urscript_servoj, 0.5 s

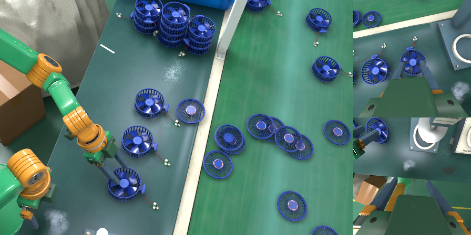R joints 103 39 -85 94 -79 102 -123, 378 -151 211, 0 0 -100, 0 -100 0, 80. L joints 52 5 -48 77 22 -84 38, 514 24 86, 51 -9 -85, -15 -99 2, 42. Torso joints 755. Camera 597 -404 1198, 2 50 -87, 96 22 15
servoj([1.7938, 0.6813, -1.4864, 1.6471, -1.3778, 1.7795, -2.1479]) # right
rq_move(0) # right
servoj([0.9128, 0.0799, -0.8398, 1.3371, 0.3909, -1.4683, 0.6620]) # left
rq_move(122) # left
set_torso([0.755])

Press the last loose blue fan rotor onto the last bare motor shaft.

servoj([1.7914, 0.6810, -1.4880, 1.6468, -1.3807, 1.7771, -2.1486]) # right
servoj([0.9290, 0.1687, -0.8128, 1.6621, 0.4650, -1.7337, 0.7435]) # left
